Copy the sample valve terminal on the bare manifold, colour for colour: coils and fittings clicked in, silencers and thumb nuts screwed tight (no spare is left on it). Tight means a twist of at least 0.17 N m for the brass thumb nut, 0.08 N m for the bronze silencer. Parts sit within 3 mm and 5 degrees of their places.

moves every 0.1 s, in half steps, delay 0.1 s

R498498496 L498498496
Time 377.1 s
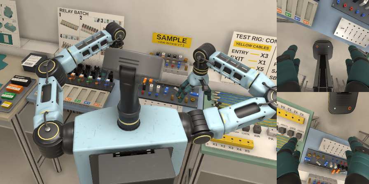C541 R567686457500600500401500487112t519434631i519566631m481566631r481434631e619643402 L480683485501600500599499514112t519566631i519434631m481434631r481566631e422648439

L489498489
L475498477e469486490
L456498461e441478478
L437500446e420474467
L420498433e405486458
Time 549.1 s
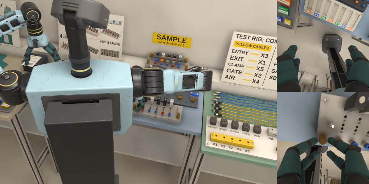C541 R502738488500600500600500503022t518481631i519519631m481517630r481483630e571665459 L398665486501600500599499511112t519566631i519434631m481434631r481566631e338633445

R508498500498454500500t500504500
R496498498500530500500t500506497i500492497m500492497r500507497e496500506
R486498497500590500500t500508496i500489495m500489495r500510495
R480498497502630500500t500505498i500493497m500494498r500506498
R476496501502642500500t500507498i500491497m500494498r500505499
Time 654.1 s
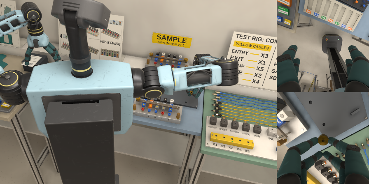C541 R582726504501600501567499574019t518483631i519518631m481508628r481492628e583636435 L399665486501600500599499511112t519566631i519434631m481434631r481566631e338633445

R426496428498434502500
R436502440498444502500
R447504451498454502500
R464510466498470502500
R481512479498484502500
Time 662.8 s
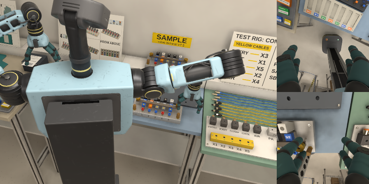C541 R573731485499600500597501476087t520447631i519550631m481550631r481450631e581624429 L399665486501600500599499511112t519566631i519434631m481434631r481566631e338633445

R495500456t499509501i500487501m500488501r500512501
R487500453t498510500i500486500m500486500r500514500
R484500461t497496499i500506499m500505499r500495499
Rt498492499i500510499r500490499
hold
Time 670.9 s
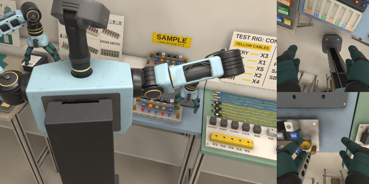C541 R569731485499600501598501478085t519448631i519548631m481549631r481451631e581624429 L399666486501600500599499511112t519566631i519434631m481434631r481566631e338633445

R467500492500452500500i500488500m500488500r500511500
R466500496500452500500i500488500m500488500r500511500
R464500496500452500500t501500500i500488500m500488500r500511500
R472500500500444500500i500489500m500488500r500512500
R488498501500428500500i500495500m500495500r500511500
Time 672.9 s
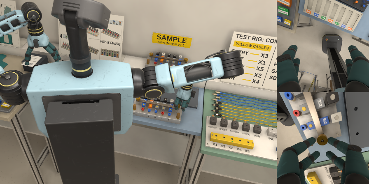C541 R564732486500600499551501586029t519476630i519521630m481518629r481482630e581626431 L399665486501600500599499511112t519566631i519434631m481434631r481566631e338633445

Ri500503501m500504501
hold
Ri500499499
hold
hold
Rt500504500i500495500m500495500r500504500
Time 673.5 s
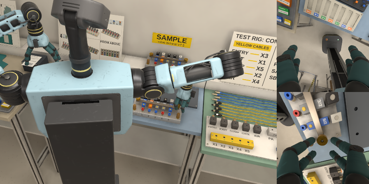C541 R564732486500600499551501586034t519475631i519525631m481524631r481476631e582627431 L399665486501600500599499511112t519566631i519434631m481434631r481566631e338633445

hold
Rt500505500r500504500
Rt500504500i500495500m500495500r500504500
Rt500504500i500495500m500495500r500504500
Rt500499500i500495500r500504500
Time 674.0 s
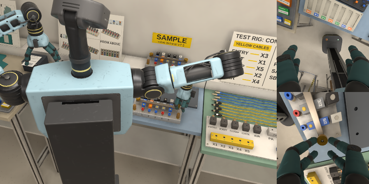C541 R564732486500600499551501586022t519481631i519519631m481518631r481480631e582627431 L399665486501600500599499511112t519566631i519434631m481434631r481566631e338633445

Rt500499500i500495500m500495500r500504500
Ri500500499m500495500r500504500
R500498498i500501500r500504500
Rm500495500r500504500
Rm500495500r500504500
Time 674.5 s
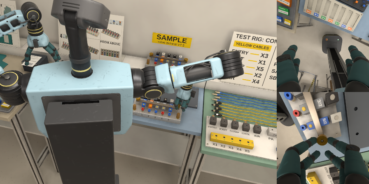C541 R564732486500600499551501586022t519480631i519518631m481512631r481486631e582627431 L399665486501600500599499511112t519566631i519434631m481434631r481566631e338633445

Rm500495500r500504500
Rm500495500r500504500
Rm500496500r500504500
R498498498500506500500r500504500
R496498492500536500500i500499500m500499500r500499500
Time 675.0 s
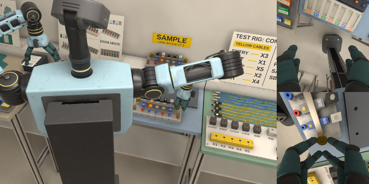C541 R564732486500600499551501586022t519480631i519518631m481506631r481491631e581626431 L399665486501600500599499511112t519566631i519434631m481434631r481566631e338633445

R491498487500572500500t500510497i500484494m500485492r500514493
R487500485500600500500t500520491i500470484m500472481r500527482
R485500487500608500500t500527486i500462475m500465471r500536473
R483500491500604500500t500525487m500466472
R486498495500594500500t500524488i500463476m500466473r500534475
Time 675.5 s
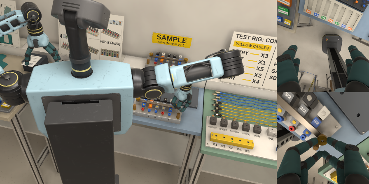C541 R562732484499600500590501544016t518483630i519515630m481503630r481493630e581625431 L399665486501600500599499511112t519566631i519434631m481434631r481566631e338633445

R488498497500578500500
R490500499500564500500
R494500498500542500500
hold
hold
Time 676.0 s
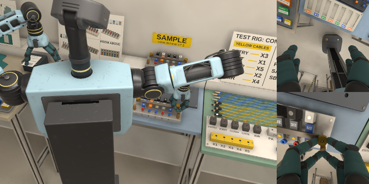C541 R560732484500600500600500497016t517483630i519515630m481503630r481493630e581626431 L399665486501600500599499511112t519566631i519434631m481434631r481566631e338633445

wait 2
R500498500500500500500t501513495i500479490m500481488r500519489
R500498498500498500500t500501500i500501500m500500501r500499500
R500492498t500498500i500502500m500502500r500498500
R500482498t500496500i500504500m500504500r500496500e499494490
R498462498t501491500i500508500m500514500r500487500
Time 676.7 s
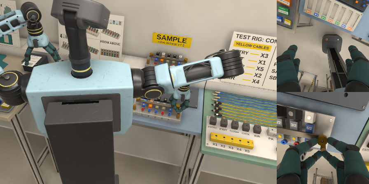C541 R560732484500600500600500497020t517481630i519517631m481505631r481491630e581626431 L399665486501600500599499511112t519566631i519434631m481434631r481566631e338633445

R492448498500496500500t501490500i500508500m500518500r500486500
R470452506502470500500t501495501i500505501r500488501
R445466513500440500500t501502501i500502500m500510500
R417482525500412500500
R402492532500396500500
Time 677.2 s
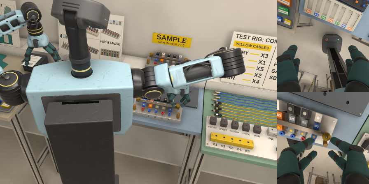C541 R556723485500600500599500512036t518472631i519525631m481522631r481477631e581623429 L399665486501600500599499511112t519566631i519434631m481434631r481566631e338633445

R390498537500388500500
R384498537500386500500
R380500539500386500500
R380500541500388500500
R384508543502394502500e448654575
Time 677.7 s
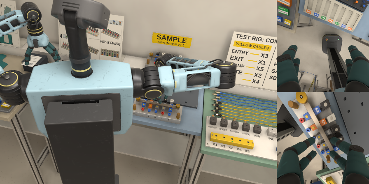C541 R533722493500600499559500581033t518475631i519525631m481525631r481476631e583646440 L399665486501600500599499511112t519566631i519434631m481434631r481566631e338633445

R394516540502406500500
R422532529502432500500
R451544513500458500500
R478542503
R492532496
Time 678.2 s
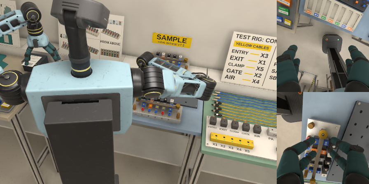C541 R513727501501600499500501600033t518475631i519525631m481525631r481476631e572671453 L398666486501600500599499511112t519566631i519434631m481434631r481566631e338633445

R500518496
hold
hold
hold
hold
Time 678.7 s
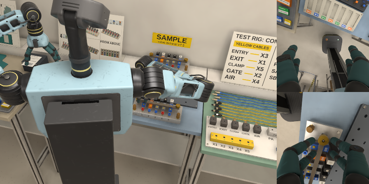C541 R512732501500600499498501600033t518475631i519525631m481525631r481476631e571673453 L398665486501600500599499511112t519566631i519434631m481434631r481566631e338633445

hold
R500500500t500506500i500495500m500496500r500505500
hold
Rt500506500m500496500r500505500
Rt500506500i500495500m500496500r500505500
Rt500506500i500495500m500496500r500505500
Rt500501500i500495500m500496500r500505500
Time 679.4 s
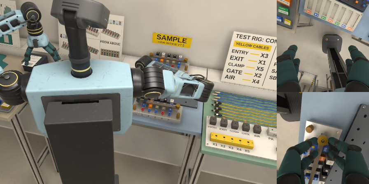C541 R512732501500600499498501600022t518482632i519520631m481521631r481481631e571673453 L398665486501600500599499511112t519566631i519434631m481434631r481566631e338633445

Ri500501500m500496500r500505500
Rt500499499m500496500r500505500
Rm500496500r500505500
R500498498m500496500r500505500
Ri500499500m500496500r500505500
